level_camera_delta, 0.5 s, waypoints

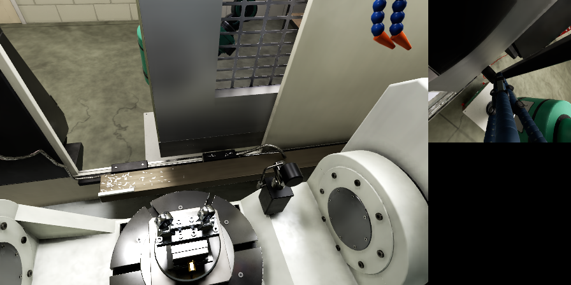R -49 593 844, -61 70 -36, -71 -69 -15, 10. Camera 957, 5 77 64, 100 -6 0

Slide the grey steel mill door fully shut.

R302500462499501503501
